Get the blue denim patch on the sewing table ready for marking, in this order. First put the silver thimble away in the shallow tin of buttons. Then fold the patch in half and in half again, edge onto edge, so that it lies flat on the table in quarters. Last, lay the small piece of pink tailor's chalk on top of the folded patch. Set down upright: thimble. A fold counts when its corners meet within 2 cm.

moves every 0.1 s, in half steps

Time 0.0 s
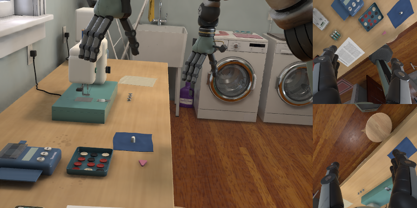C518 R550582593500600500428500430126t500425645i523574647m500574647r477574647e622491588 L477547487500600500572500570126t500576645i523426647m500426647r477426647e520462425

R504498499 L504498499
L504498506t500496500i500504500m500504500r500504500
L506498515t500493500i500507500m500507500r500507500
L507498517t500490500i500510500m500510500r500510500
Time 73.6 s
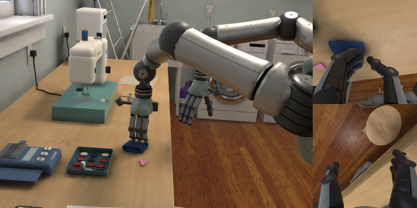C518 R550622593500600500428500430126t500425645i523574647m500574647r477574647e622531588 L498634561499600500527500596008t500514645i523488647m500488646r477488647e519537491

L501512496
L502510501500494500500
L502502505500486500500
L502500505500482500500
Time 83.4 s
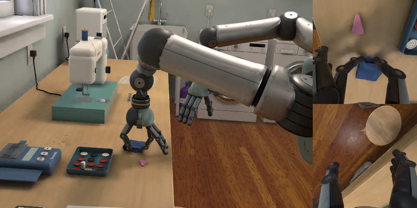C518 R550622593500600500428500430126t500425645i523574647m500574647r477574647e622531588 L497636542501600500400501505021t500531645i523410639m500492646r477410639e507539472

L508472501501490504500
L508478503500486506500t500499500
L508488503499484508500
L506496502500490506500
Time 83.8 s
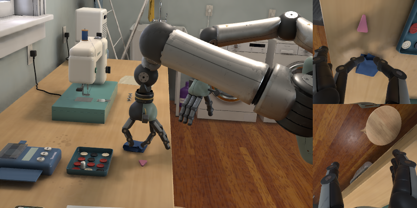C518 R550622593500600500428500430126t500425645i523574647m500574647r477574647e622531588 L498632542497600500400497497021t500530645i523410639m500492646r477410639e508536472

L504498501499496502500
L503498499
hold
L501502503501498503500
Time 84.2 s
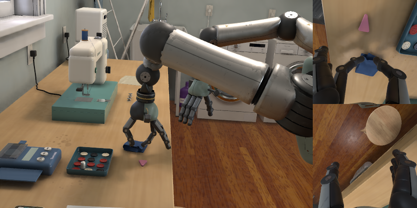C518 R550622593500600500428500430126t500425645i523574647m500574647r477574647e622531588 L498632542496600499400496494021t500530645i523410639m500492646r477410639e508536472

L500508506501496503500
L502516507
L501522503500498500500
L502522501
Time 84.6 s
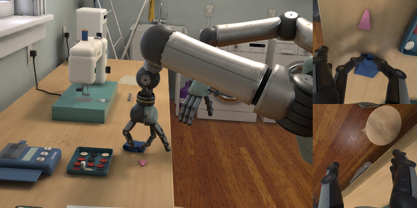C518 R550622593500600500428500430126t500425645i523574647m500574647r477574647e622531588 L498635544495600500401495491021t500530645i523410639m500492646r477410639e508538474

L503516499
L503508499
hold
hold
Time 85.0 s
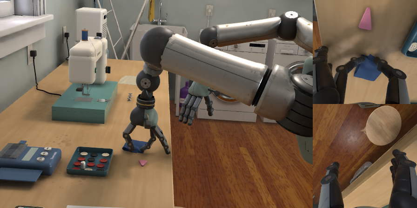C518 R550622593500600500428500430126t500425645i523574647m500574647r477574647e622531588 L498637544495600500401495491019t500530645i523410639m500493645r477410639e508539474

L499506497499500496500
L499506497501500492500
L499506497501500492500
L499508497501500492500
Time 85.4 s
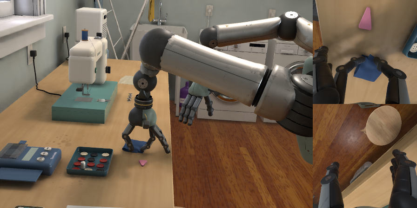C518 R550622593500600500428500430126t500425645i523574647m500574647r477574647e622531588 L498637544499600500400499491019t500530645i523410639m500493645r477410639e508540474

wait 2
L501508498
hold
Lt500492501
Lt500492502
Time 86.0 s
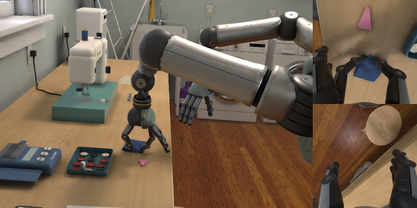C518 R550622593500600500428500430126t500425645i523574647m500574647r477574647e622531588 L498637544501600501400501491018t500529645i523410639m500493645r477410639e508540474

Lt500491502
Lt500490501
Lt500488500
Lt500487499
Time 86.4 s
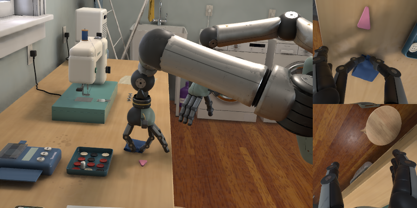C518 R550622593500600500428500430126t500425645i523574647m500574647r477574647e622531588 L497637544500600501400500491010t500520646i523410639m500492646r477410639e508540474

hold
hold
hold
hold
L505500498
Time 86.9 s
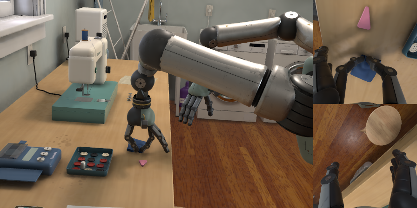C518 R550622593500600500428500430126t500425645i523574647m500574647r477574647e622531588 L497637544501600501400501491003t500512646i523410639m500491646r477410639e508540474

L505492498
L503482499
L501470498
L503468499
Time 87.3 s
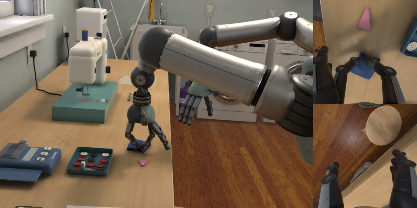C518 R550622593500600500428500430126t500425645i523574647m500574647r477574647e622531588 L497634544501600500400501491002t500511646i523410639m500491647r477410639e508539473

L503474497
L503484499
hold
hold
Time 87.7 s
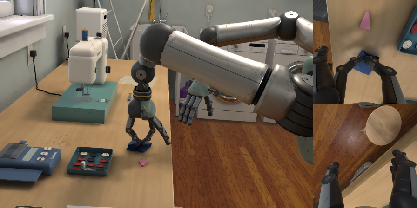C518 R550622593500600500428500430126t500425645i523574647m500574647r477574647e622531588 L498630544501600500400501491002t500510646i523410639m500491647r477410639e508537473

hold
L503504499
L504510499
L506516500
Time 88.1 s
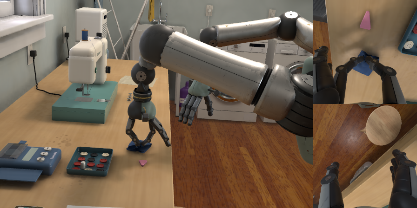C518 R550622593500600500428500430126t500425645i523574647m500574647r477574647e622531588 L498632544501600500400501491002t500510646i523410639m500491647r477410639e508538473

L508516501
L506514500
L506510500
L504506499
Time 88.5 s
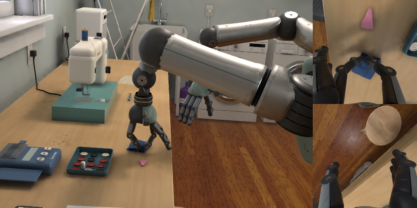C518 R550622593500600500428500430126t500425645i523574647m500574647r477574647e622531588 L499635544502600500400502491002t500510646i523410639m500491647r477410639e508539473

hold
hold
Lm500494499
Lm500495499
Lm500494500
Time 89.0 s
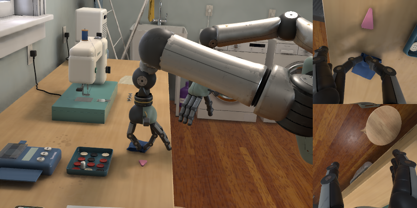C518 R550622593500600500428500430126t500425645i523574647m500574647r477574647e622531588 L499635544501600500400501491005t500510645i523410639m500487646r477410639e508540473

Lm500492501
Lm500493501
hold
hold
hold
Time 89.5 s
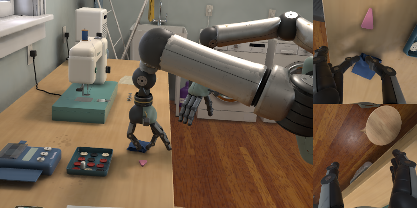C518 R550622593500600500428500430126t500425645i523574647m500574647r477574647e622531588 L499635544501600500400501491013t500510645i523410639m500479647r477410639e508540473

hold
L503492499
L503484499
L503478499
L503476497
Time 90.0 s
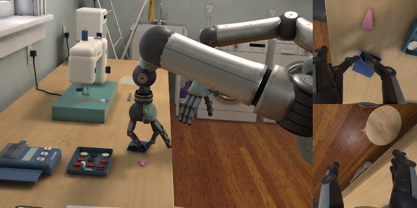C518 R550622593500600500428500430126t500425645i523574647m500574647r477574647e622531588 L499633544501600500400501491013t500510645i523410639m500479647r477410639e508538473

L503476499e508482507
L502480501e510478508
L503488499
hold
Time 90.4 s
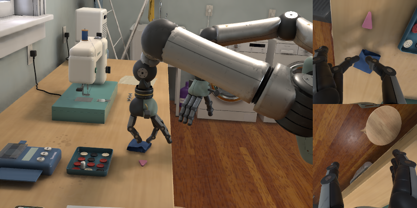C518 R550622593500600500428500430126t500425645i523574647m500574647r477574647e622531588 L499629544501600500400501491013t500510645i523410639m500479647r477410639e509534473

L501498498
hold
Lm500499500
Lt500509503i500498499m500492502r500498499
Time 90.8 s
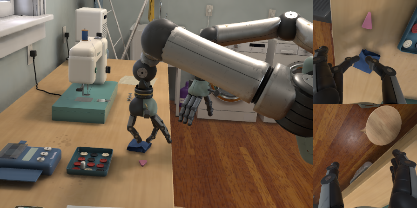C518 R550622593500600500428500430126t500425645i523574647m500574647r477574647e622531588 L499629544501600500400501491013t500510645i523410639m500479647r477410639e509534473

Lt500527506i500494496m500475504r500494496
Lt500548504i500490493m500463502r500490493
Lt500553499i500490492m500457498r500490492
Lt500541495i500493494m500469496r500493494
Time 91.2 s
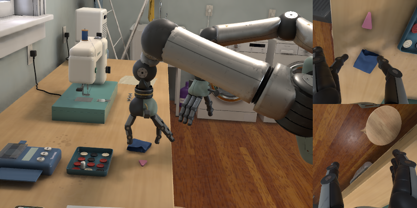C518 R550622593500600500428500430126t500425645i523574647m500574647r477574647e622531588 L499629544501600500400501491089t500549652i523400632m500443650r477400632e509534473

Lt500524494
Lt500515495i500496497r500496496
hold
L503498499501502498500t500502498i500498498m500501499r500497497
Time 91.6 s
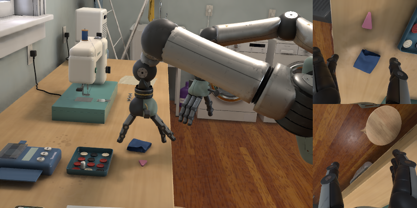C518 R550622593500600500428500430126t500425645i523574647m500574647r477574647e622531588 L499629544501600500400501491126t500574646i523399630m500426647r477400632e509534473

L503498492501512498500t500495499m500505499
L503498486500524500500t500492500m500508500
L503498484499534502500t500491499m500509500
L504498482502540501500t500490499m500510500r500497497
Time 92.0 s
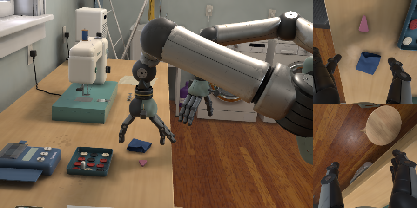C518 R550622593500600500428500430126t500425645i523574647m500574647r477574647e622531588 L499629542502600500400502504118t500569646i523398629m500433647r477400632e508533471

L502498482502540501500t500492500m500510500
L503498480500540500500t500493500m500511500
L505498480500540500500t500494500m500511500
L505498480502540501500t500494500m500511500
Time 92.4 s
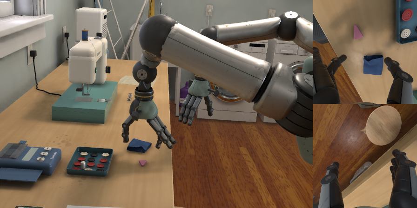C518 R550622593500600500428500430126t500425645i523574647m500574647r477574647e622531588 L499629538502600500408502538092t500558646i523398629m500448647r477401632e508531467

L502498482502540501500t500493499m500511495
L503498480499540502500t500492500m500511491e503486492
L505498480499540502500t500492499m500511487e504486495
L504498482500540500500t500491497m500505492e501490492
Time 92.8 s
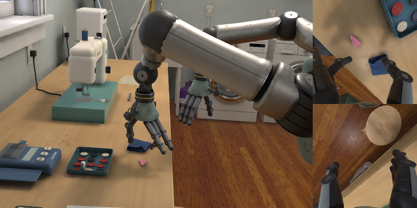C518 R550622593500600500428500430126t500425645i523574647m500574647r477574647e622531588 L500629534501600500421501562072t500552645i523398629m500462640r477401632e508528464

L503500480500540500500t500491494m500504493e499494489
L502498482502540501500t500491491m500503496
L504498482502540501500t500491488e494506487
L505498480500540500500t500494492e492510487
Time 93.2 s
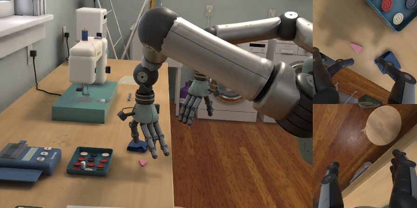C518 R550622593500600500428500430126t500425645i523574647m500574647r477574647e622531588 L500629530501600500447500585052t500538636i523398629m500468631r477401632e507527460

L503502478500540500500
L504502482500540500500t500499497
L504502482500540500500t500498497
L504504482500538500500t500500502m500503499r500497497e492514487
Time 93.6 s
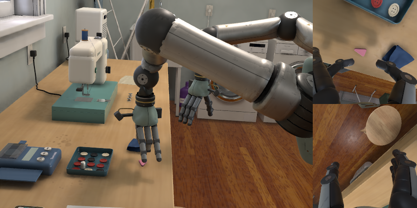C518 R550622593500600500428500430126t500425645i523574647m500574647r477574647e622531588 L500630526501600500476501597048t500534629i523398629m500469631r477401632e506527457

L505508480502538501500t500498503i500504503m500507498r500499499e490518486
L502514482502538501500t500499500i500499500m500501500r500496496e493510489
L502520488499526502500t500499498i500499499m500498501r500496496e496510501
L504524493500514500500m500496501r500496496e497514508
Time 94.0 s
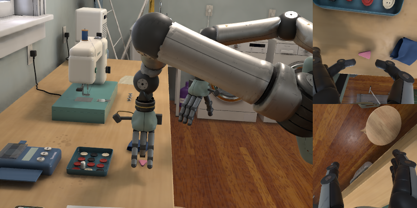C518 R550622593500600500428500430126t500425645i523574647m500574647r477574647e622531588 L500633522501600500501500600044t500533630i523398630m500471630r477402633e504530454

L503516497
L501504498t500500499r500494494
hold
hold
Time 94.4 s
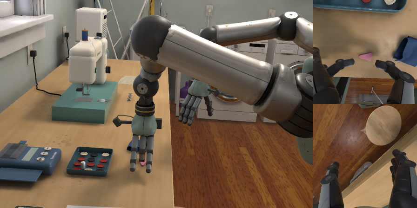C518 R550622593500600500428500430126t500425645i523574647m500574647r477574647e622531588 L501635522501600500504500600046t500533629i523398629m500469631r477401632e504531454

L504506501497498501500r500496496
L504516501493494502500
L504524501493494502500
L504524501495496502500
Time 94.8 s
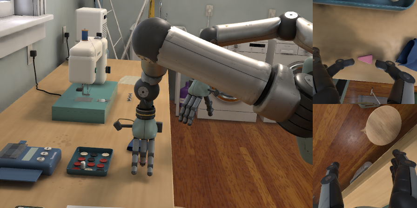C518 R550622593500600500428500430126t500425645i523574647m500574647r477574647e622531588 L501640522500600496501504600046t500533629i523398629m500469631r477402633e504533458

L502520501
L503514499r500496496e496520507
L503506499
hold
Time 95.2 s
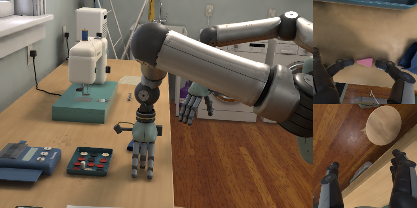C518 R550622593500600500428500430126t500425645i523574647m500574647r477574647e622531588 L501642523499600496500504600046t500532628i523398629m500469631r477402633e504535459

Lt500500501
Lr500496496
Lt500500502
L505502498
Lt500501502
Lr500494494
L505502498t500501502
Lr500496496
Lr500496496
Lt500497501m500502500r500496497
L505502498t500494500m500505500
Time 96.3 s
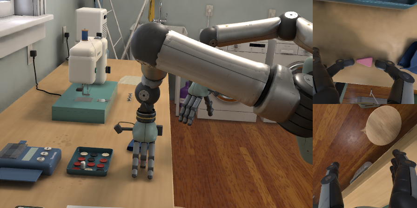C518 R550622593500600500428500430126t500425645i523574647m500574647r477574647e622531588 L501642523499600496500504600044t500531629i523398629m500470631r477400631e504535458

hold
L503500497t500495500m500505500
L503500497m500505500
Lt500497500m500505500
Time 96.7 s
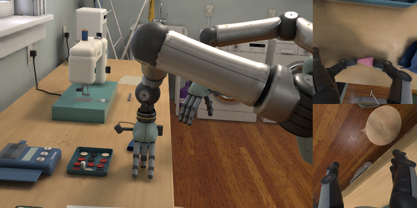C518 R550622593500600500428500430126t500425645i523574647m500574647r477574647e622531588 L501642523500600496500504600034t500527629i523398629m500475631r477398629e504535459

Lt500502500m500501500
Lt500500499i500501501m500503499r500502501
Lt500498499i500505505m500506497r500505505
Li500506505r500506505
Li500506505m500504499r500506505
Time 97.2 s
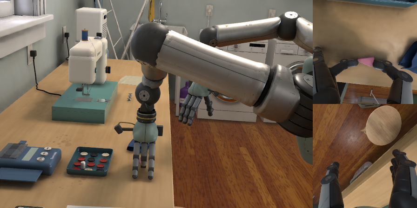C518 R550622593500600500428500430126t500425645i523574647m500574647r477574647e622531588 L501642522500600496500504600031t500527628i523403634m500478630r477403634e504535459

Lt500498500i500506505m500502500r500506505
Li500506504r500506504
Li500503502r500503502
Lr500501501
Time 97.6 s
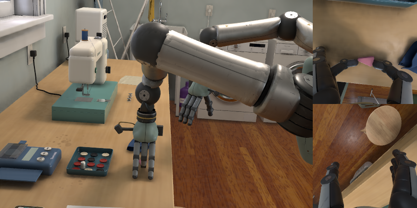C518 R550622593500600500428500430126t500425645i523574647m500574647r477574647e622531588 L501642522500600495500505600031t500526628i523406636m500478630r477406636e504535459

L502498501t500497499i500504503m500504499r500504503
L503494499i500506504
L502492501t500496499i500507504m500505498r500503502
L502490501t500498500i500505503m500503499r500503502
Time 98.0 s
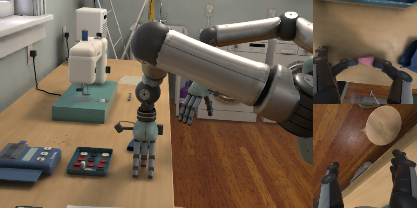C518 R550622593500600500428500430126t500425645i523574647m500574647r477574647e622531588 L501641522500600495500505600030t500526628i523410639m500478630r477409638e504535459

L502490501t500497500i500504502m500504499
L503492499i500503502m500503499r500501500
Li500500499m500503500r500499499
Lt500498500i500498499m500503500r500499499
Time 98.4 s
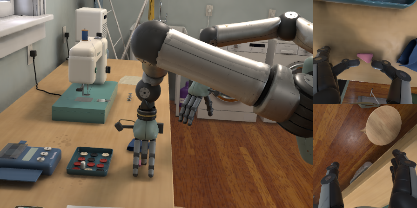C518 R550622593500600500428500430126t500425645i523574647m500574647r477574647e622531588 L502640522500600495500505600025t500524628i523414641m500481630r477411639e504534458

Li500483488m500502501r500487490
Lt500496501m500504501
Lt500495501m500504501r500490492
Lt500495500m500505500
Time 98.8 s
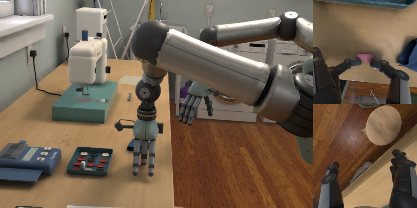C518 R550622593500600500428500430126t500425645i523574647m500574647r477574647e622531588 L502640522500600495500505600016t500520629i523398630m500486631r477398630e504534458

Lt500495500m500505500
Lt500496500m500505500
Lt500496500m500505500
Lt500496500m500505500
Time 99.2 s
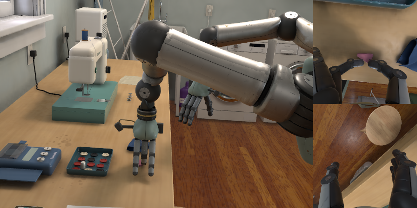C518 R550622593500600500428500430126t500425645i523574647m500574647r477574647e622531588 L501640522500600495500505600006t500515630i523398629m500491631r477398629e504534458

Lt500495499m500505500
Lt500495499
L503496499t500501500m500493500
L503492499t500506500m500488500
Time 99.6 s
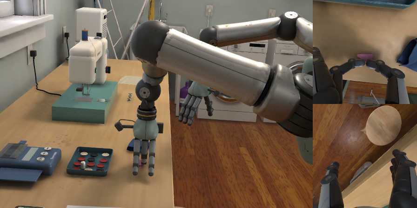C518 R550622593500600500428500430126t500425645i523574647m500574647r477574647e622531588 L502639522500600495500505600003t500512629i523398629m500491631r477398629e504534458

L503490499500504500500t500510500m500486500
L501494498500510500500t500512500m500487500
L497496497500514500500t500512500m500488500
L496496499500516500500t500513500m500488500
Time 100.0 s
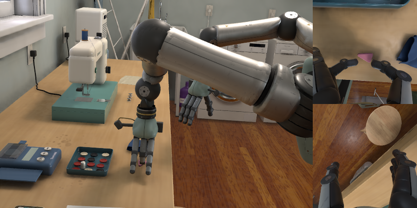C518 R550622593500600500428500430126t500425645i523574647m500574647r477574647e622531588 L501638522499600495508505600032t500525629i523398629m500475631r477398629e504533458

L496496499500516500500
L499498497500516500500
L499498497502516501500
L499498497502518501500
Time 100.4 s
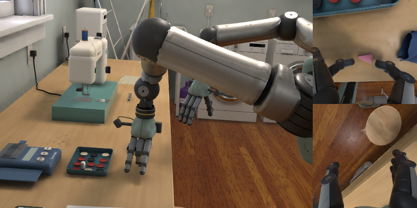C518 R550622593500600500428500430126t500425645i523574647m500574647r477574647e622531588 L500638522499600496520504598046t500532629i523398629m500469631r477398629e504533457

L499500497500514500500
L501506498
L502510501
L502512501
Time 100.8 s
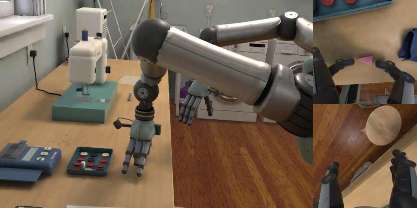C518 R550622593500600500428500430126t500425645i523574647m500574647r477574647e622531588 L500640522499600496525504597046t500533629i523398629m500469631r477398629e504533458

L501512498e494522504
L501512498e493524502
L503508499e496520505
L503506499e499510504
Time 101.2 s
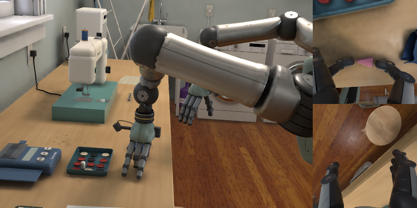C518 R550622593500600500428500430126t500425645i523574647m500574647r477574647e622531588 L500642522499600497525504597046t500532628i523398629m500469631r477398629e503537457

hold
hold
Lt500496501m500503500
Lt500494501m500505500
L501502496
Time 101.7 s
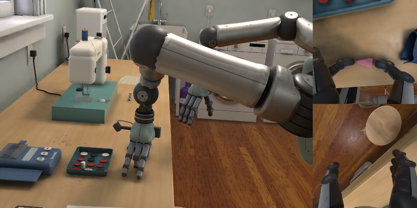C518 R550622593500600500428500430126t500425645i523574647m500574647r477574647e622531588 L500642522499600497525503597044t500531628i523398629m500470631r477398629e503537457

Lt500495501m500505500
L501504496m500505500
Lm500505500
Lt500502501m500501500
